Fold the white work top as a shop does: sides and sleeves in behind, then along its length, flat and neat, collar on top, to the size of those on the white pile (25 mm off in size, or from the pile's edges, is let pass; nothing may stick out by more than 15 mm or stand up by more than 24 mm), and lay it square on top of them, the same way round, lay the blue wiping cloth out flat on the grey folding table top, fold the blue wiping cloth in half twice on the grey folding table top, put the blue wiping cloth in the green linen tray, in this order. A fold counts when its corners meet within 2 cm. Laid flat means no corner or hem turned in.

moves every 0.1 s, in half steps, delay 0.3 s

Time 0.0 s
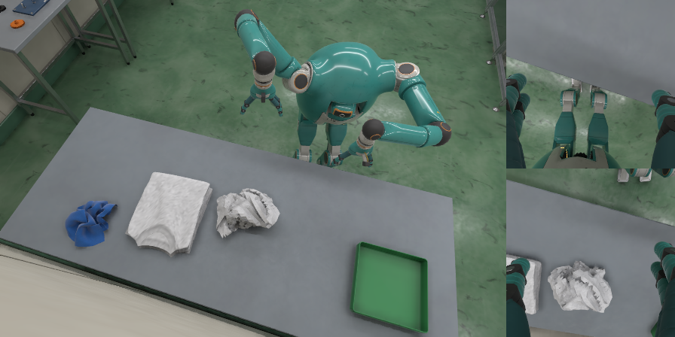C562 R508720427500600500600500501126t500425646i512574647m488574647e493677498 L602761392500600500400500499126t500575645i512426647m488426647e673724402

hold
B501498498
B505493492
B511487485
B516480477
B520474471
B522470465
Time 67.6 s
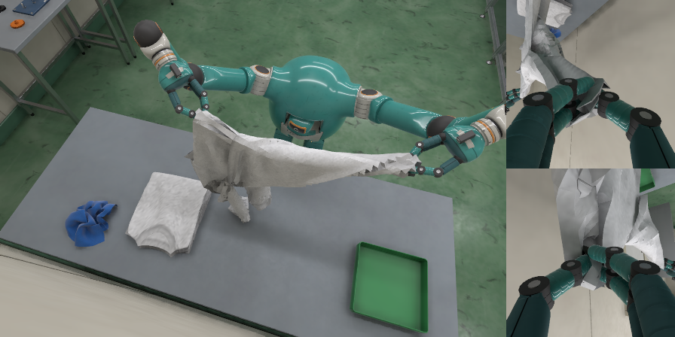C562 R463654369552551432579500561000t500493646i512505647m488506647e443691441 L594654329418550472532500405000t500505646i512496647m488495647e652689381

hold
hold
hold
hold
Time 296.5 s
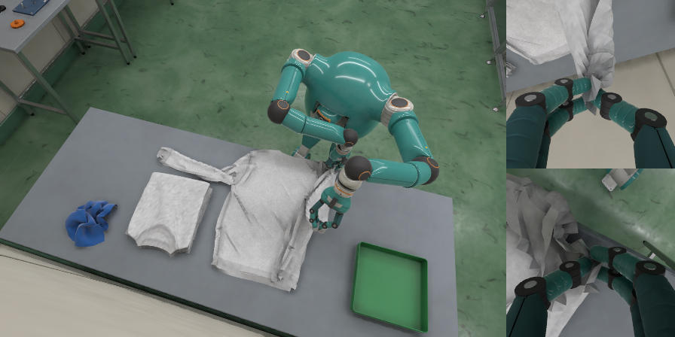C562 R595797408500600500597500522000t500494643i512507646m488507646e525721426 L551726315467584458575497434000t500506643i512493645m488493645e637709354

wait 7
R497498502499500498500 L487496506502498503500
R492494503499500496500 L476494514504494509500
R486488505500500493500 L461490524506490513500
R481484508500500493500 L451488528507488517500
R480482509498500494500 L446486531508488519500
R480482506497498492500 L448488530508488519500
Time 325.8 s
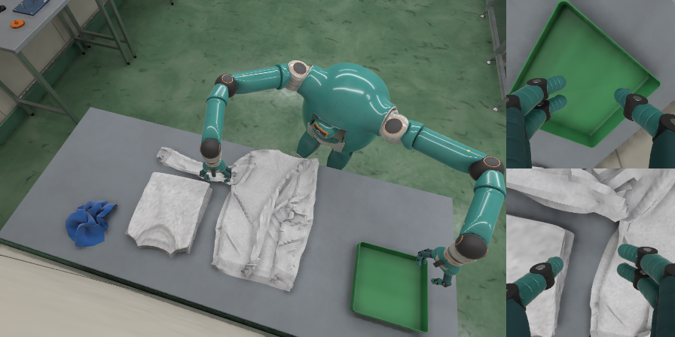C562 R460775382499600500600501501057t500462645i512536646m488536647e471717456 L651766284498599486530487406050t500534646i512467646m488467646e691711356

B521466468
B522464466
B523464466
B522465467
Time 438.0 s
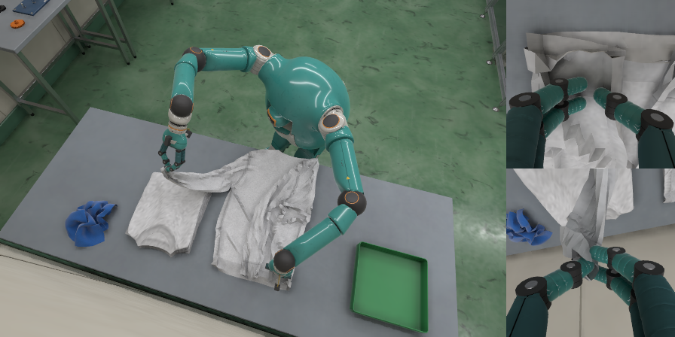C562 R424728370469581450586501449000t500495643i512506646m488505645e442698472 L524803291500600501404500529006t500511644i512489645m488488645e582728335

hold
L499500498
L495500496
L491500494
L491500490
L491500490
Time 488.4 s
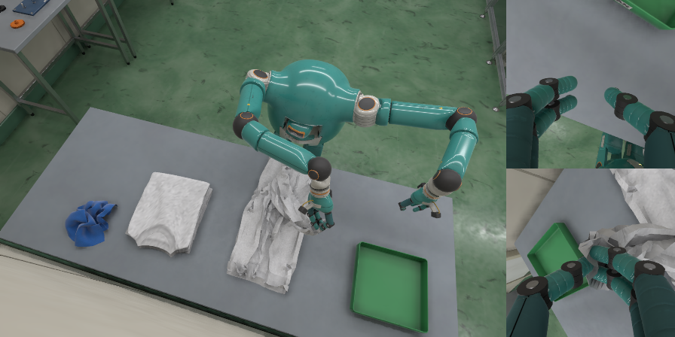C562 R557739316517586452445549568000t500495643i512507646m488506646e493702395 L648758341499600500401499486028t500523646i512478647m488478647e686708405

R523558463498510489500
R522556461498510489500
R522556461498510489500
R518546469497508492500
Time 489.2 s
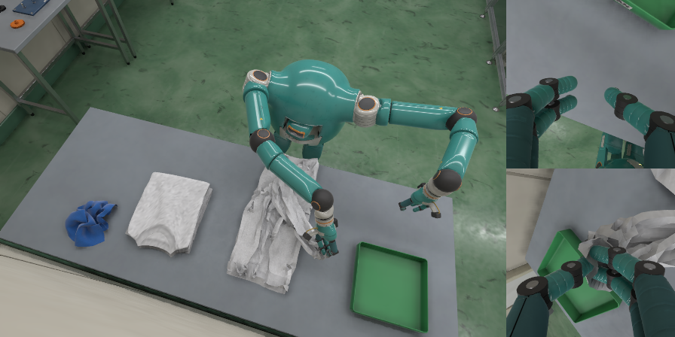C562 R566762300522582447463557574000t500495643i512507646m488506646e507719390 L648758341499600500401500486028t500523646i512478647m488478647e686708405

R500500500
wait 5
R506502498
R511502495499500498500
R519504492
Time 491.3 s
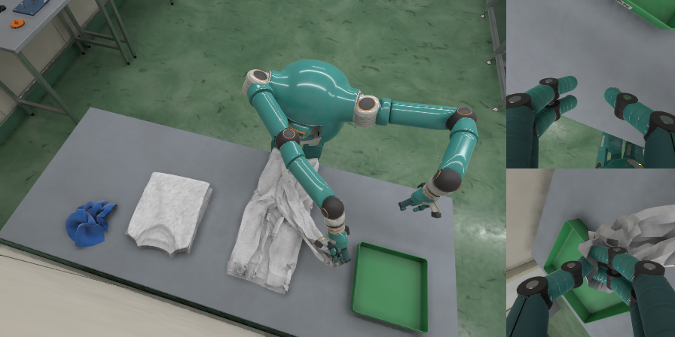C562 R577766295525580445466560572000t500495643i512507646m488506646e531724394 L648758341499600500401499486028t500523646i512478647m488478647e686708405

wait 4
R493486507500502500500
R482470517503504501500
R466454528506508501500
R461440536507510503500
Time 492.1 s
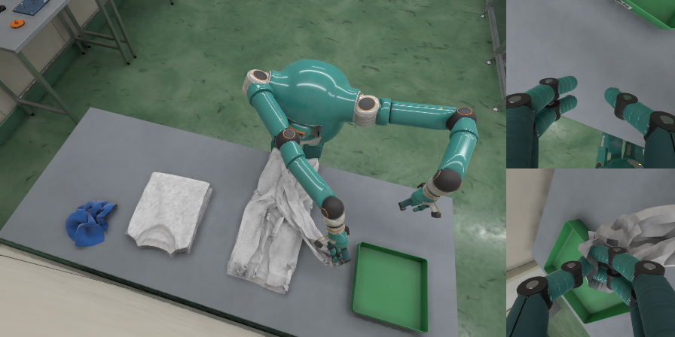C562 R577766295525580445466560572000t500495643i512507646m488506646e531724394 L648758341499600500401499486028t500523646i512478647m488478647e686708405

R458434538507512503500
R459434540508512502500
R458434541508512502500
R458434541508512502500
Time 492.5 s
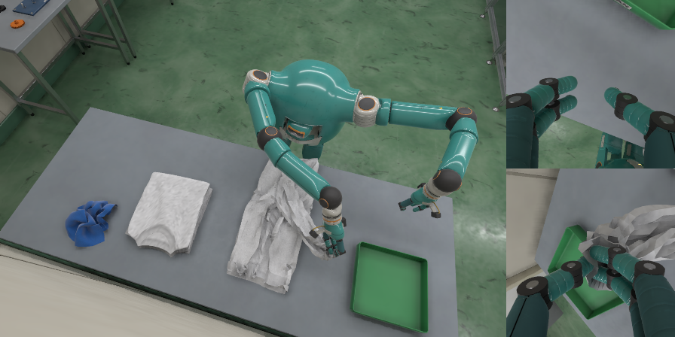C562 R570755301520582446470557576000t500496643i512507646m488506646e514717391 L648758341499600500401499486028t500523646i512478647m488478647e686708405

R458436541508512502500
R459438542508512502500
R456440546508518502500
R456444549509524499500
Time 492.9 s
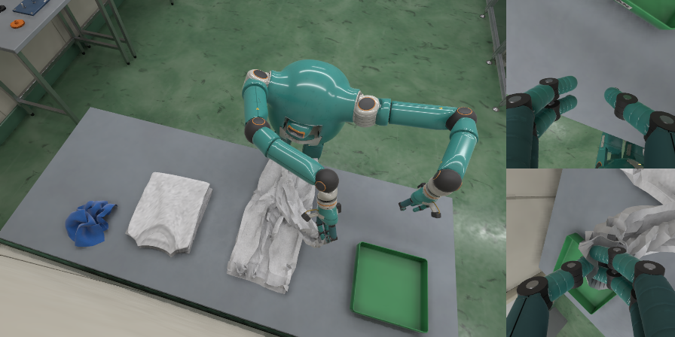C562 R560741310514585449477553582000t500496643i512507646m488506646e503706393 L648758341499600500401499486028t500523646i512478647m488478647e686708405

R455448552511528495500
R452450554511528495500
R452452554512528497500
R454452553512528497500
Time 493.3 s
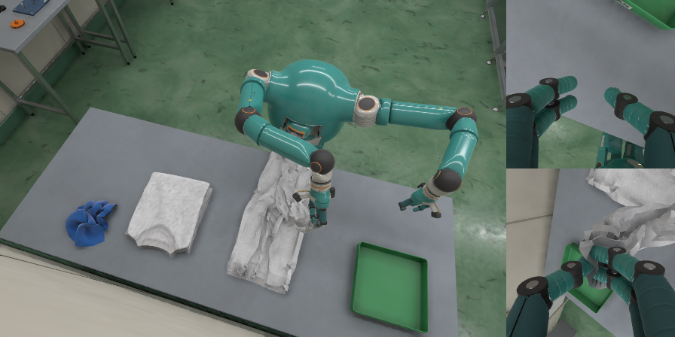C562 R551728320508588452490548587000t500496643i512507646m488506646e495697397 L648758341499600500401499486028t500523646i512478647m488478647e686708405

R457464543511528495500
R460480530509528496500
R461506507508520497500
R466530485503512498500
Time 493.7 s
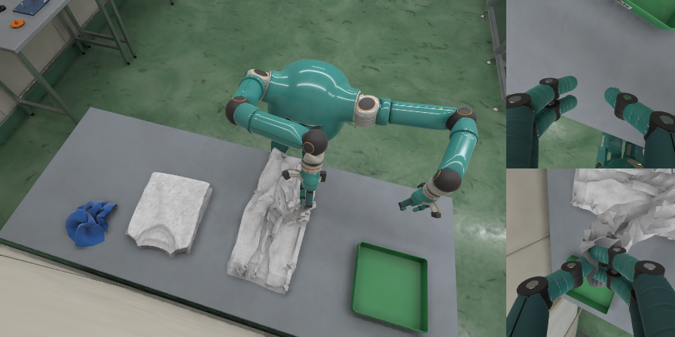C562 R540718331501591459510541591000t500496643i512507646m488506646e487690401 L648758341499600500401499486028t500523646i512478647m488478647e686708405

R469552465501510497500
R473562456501508497500
R476568451501506497500
R479570451498506497500
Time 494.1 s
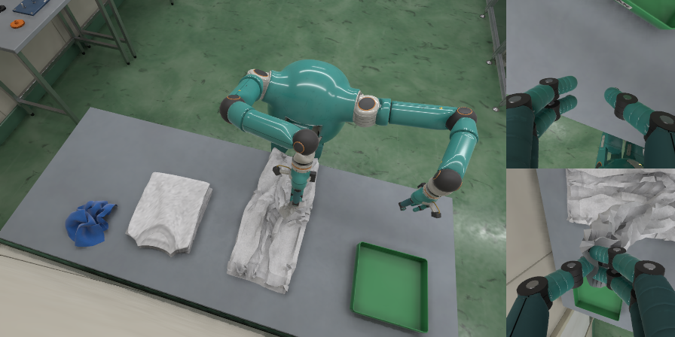C562 R532721332498593462523537590000t500496643i512507646m488506646e482690403 L648758341499600500401499486028t500523646i512478647m488478647e686708405

R479570451
R480570453496500498500
R482570452
R482572452494500499500
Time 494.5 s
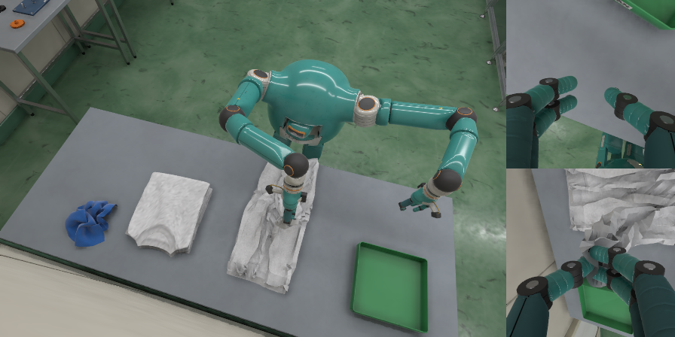C562 R527736321499593462529537588000t500496643i512507646m488506646e481698399 L648758341499600500401499486028t500523646i512478647m488478647e686708405

R483572453494500499500
R484572455
R485572452496500498500
R485572452494500499500
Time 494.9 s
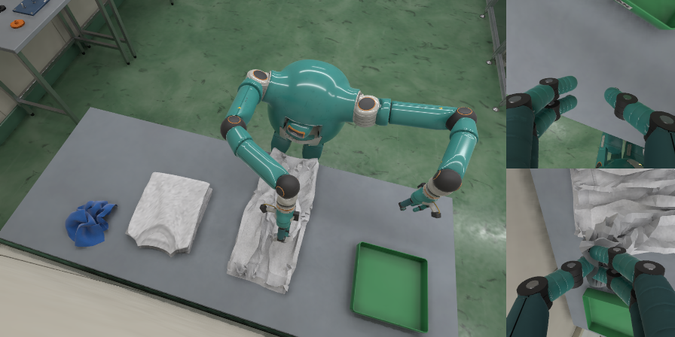C562 R523751311500592460529539588000t500496643i512507646m488506646e482707396 L648758341499600500401499486028t500523646i512478647m488478647e686708405

R483570453494500499500
R484570455
R486572454496500498500
R489568455494500499500
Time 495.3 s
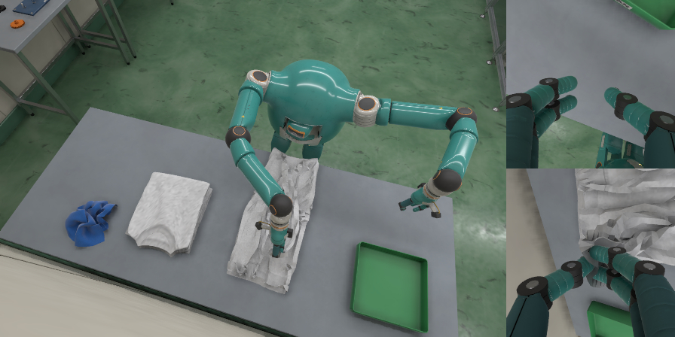C562 R520767300501591458529540587000t500496643i512507646m488506646e485717392 L648758341499600500401499486028t500523646i512478647m488478647e686708405

R491552465
R495534475497500499500
R497522485e580520501
R498512494
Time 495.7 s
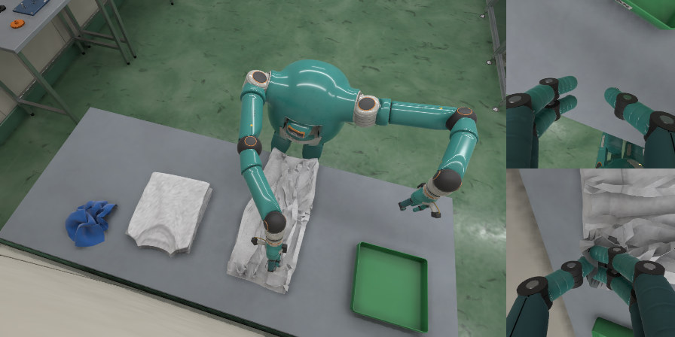C562 R517782291502590455529542586000t500496643i512507646m488506646e496728390 L648758341500600500401500486028t500523646i512478647m488478647e686708405

R497504499e516502502
hold
R500500500
hold
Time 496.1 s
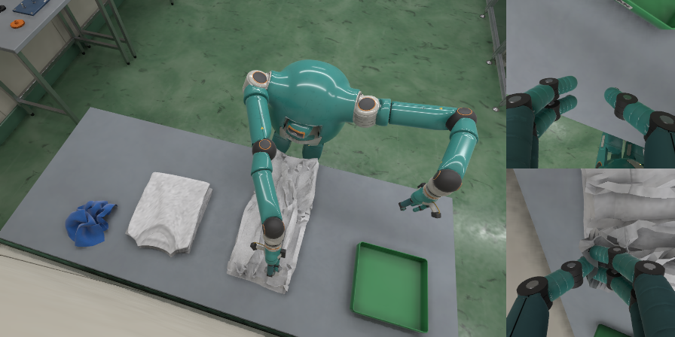C562 R517786288502589455529543586000t500496643i512507646m488506646e509732389 L648758341499600500401499486028t500523646i512478647m488478647e686708405

hold
hold
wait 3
R499506496497500499500e479504497
R498516494494500499500e456508499
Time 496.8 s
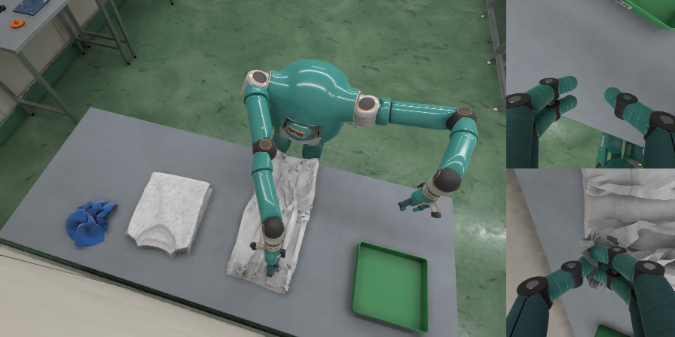C562 R516786289502589455529543585000t500496643i512507646m488506646e510732390 L648758341499600500401499486028t500523646i512478647m488478647e686708405

R496528493493500500500
R496532493490500499500
R497536492490500499500
R496534491490500499500
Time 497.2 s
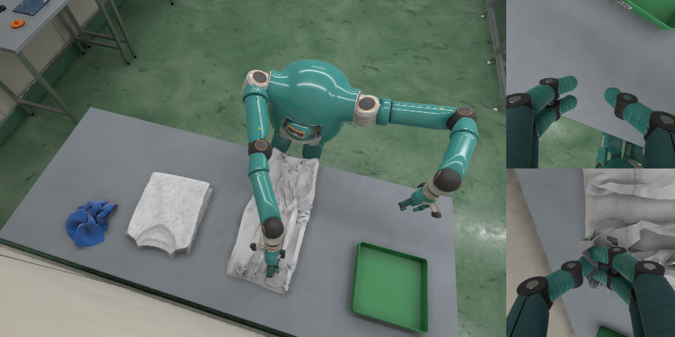C562 R516788288502588452530545584000t500496643i512507646m488506646e506733389 L648758341499600500401499486028t500523646i512478647m488478647e686707405

R500528493492500498500
R499520496492500498500
R499510498
hold
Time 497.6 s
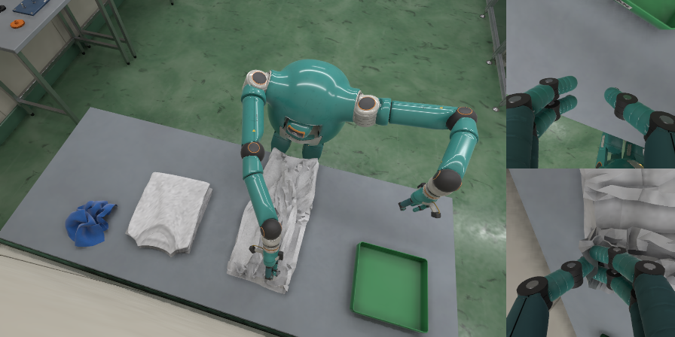C562 R515795286502584446530551581000t500496643i512507646m488506646e499737390 L648758341499600500401499486028t500523646i512478647m488478647e686707405

hold
hold
hold
R499500498
hold
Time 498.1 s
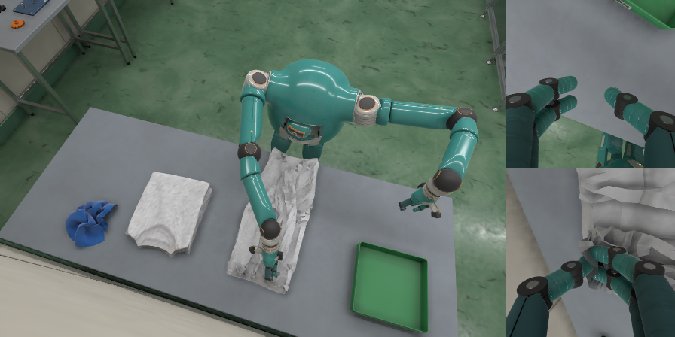C562 R515797285503583444530553579000t500496643i512507646m488506646e496739390 L648758341499600500401499486028t500523646i512478647m488478647e686707405

R499500498
hold
hold
hold
hold
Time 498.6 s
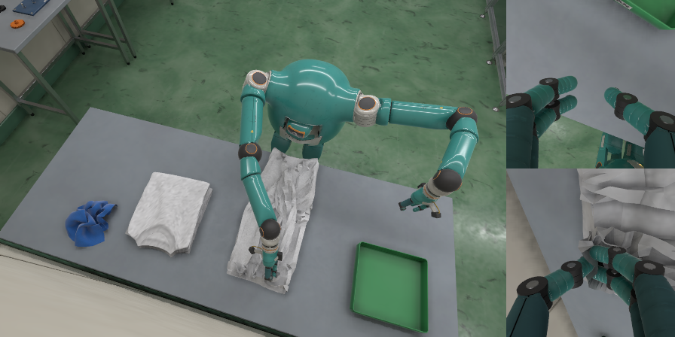C562 R515797285503583444530553579000t500496643i512507646m488506646e496739390 L648758341499600500401499486028t500523646i512478647m488478647e686707405

R499496498t500508496i500491496m500493497
R498494497t500502499i500496498m500498499
R498492497t500487502i500510501m500511501
R499494498t500482502i500515501m500516501
Rt500482502i500515501m500516501
R500498500t500491500i500508500m500509500
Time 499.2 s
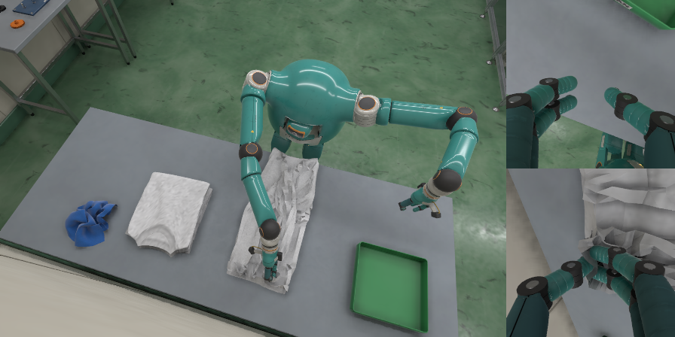C562 R515796285503583444530553579000t500495643i512507646m488506646e497739390 L648758341499600500401499486028t500523646i512478647m488478647e686707405

Rt500497500m500503500
hold
hold
R499480506
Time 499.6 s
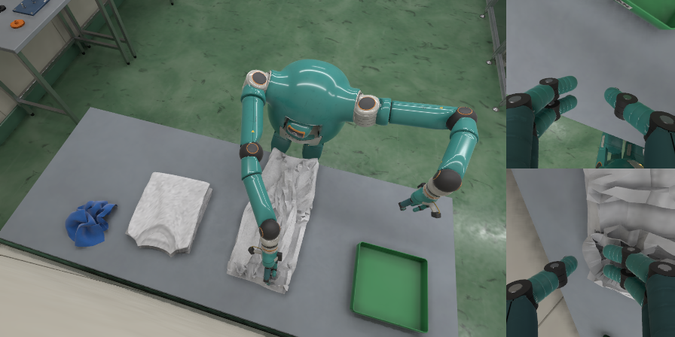C562 R515796285503583444530553579028t500477646i512522647m488522647e497738390 L648758341499600500401499486028t500523646i512478647m488478647e686707405

R498460516501500502500
R491444533
R483440553506498501500
R473444567511498502500
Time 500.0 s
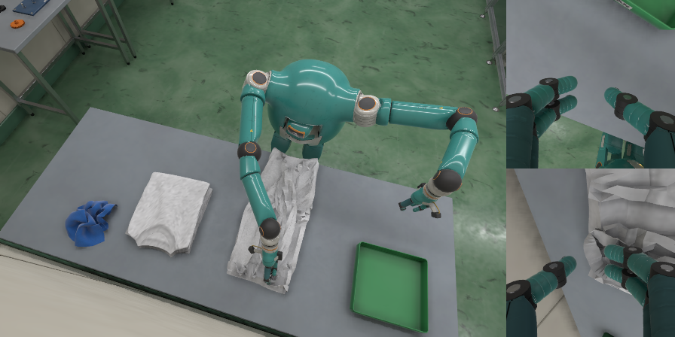C562 R515793285503583444530553579029t500476645i512522647m488522647e495737390 L648758341499600500401499486028t500523646i512478647m488478647e686707405

R467454573515498504500
R463462578516498506500e434452530
R460466580516496506500
R459468583518496505500
